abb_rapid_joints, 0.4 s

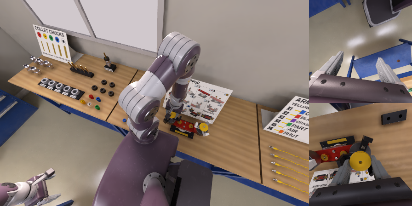R joints 116 2 46 123 1 9 -26, -36 -389 184, 0 0 -100, 100 -1 0, 54. L joints 1 15 43 98 0 24 56, 397 195 182, 0 0 -100, -84 54 0, 89. Torso joints 858. Base. Head -69 61. Camera -36 -62 866, 17 -46 -87, -93 -36 0
T_ROB_R: MoveAbsJ [116.0,2.2,45.9,123.2,0.7,8.9,-26.3], vmax, fine, tool0;
T_ROB_R: g_MoveTo 54.4;
T_ROB_L: MoveAbsJ [1.2,15.4,42.5,98.1,0.0,23.8,56.3], vmax, fine, tool0;
T_ROB_L: g_MoveTo 89.3;
Set_torso [857.8];
Set_base [0.0,0.0,0.0];
Set_head [-69.2,60.6];

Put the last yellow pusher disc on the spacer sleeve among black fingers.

T_ROB_R: MoveAbsJ [116.2,3.6,46.9,122.1,0.8,7.5,-26.5], vmax, fine, tool0;
T_ROB_R: g_MoveTo 44.6;
Set_base [0.2,0.0,0.0];
